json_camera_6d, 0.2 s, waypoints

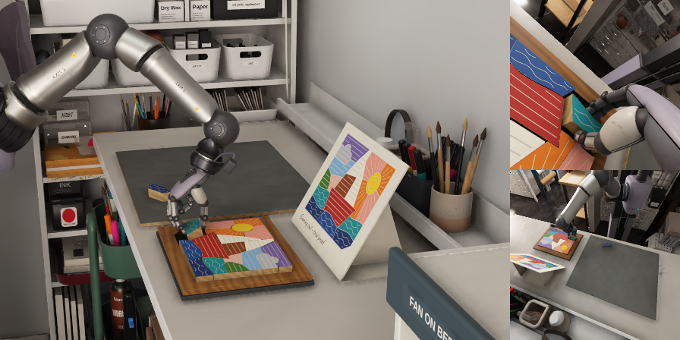R -124 110 1652, 19 94 27, -97 22 -7, 22, tips 13 21 104, 20 56 106, 6 57 105, -9 36 47. Base. Camera 675, 0 -95 -32
{"arm": {"position": [-0.124, 0.110, 1.652], "rotation": [0.128, 0.253, -0.959, -0.973, 0.220, -0.072], "gripper": 0.022, "thumb": [0.013, 0.021, 0.104], "index": [0.020, 0.056, 0.106], "middle": [0.006, 0.057, 0.105], "ring": [-0.009, 0.036, 0.047]}, "base": [0.000, 0.000, 0.000]}

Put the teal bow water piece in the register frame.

{"arm": {"position": [-0.121, 0.111, 1.654], "rotation": [0.128, 0.253, -0.959, -0.973, 0.219, -0.072], "gripper": 0.008, "thumb": [0.014, 0.033, 0.101], "index": [0.019, 0.049, 0.104], "middle": [0.005, 0.052, 0.104], "ring": [-0.009, 0.036, 0.046]}, "base": [0.000, 0.000, 0.000]}
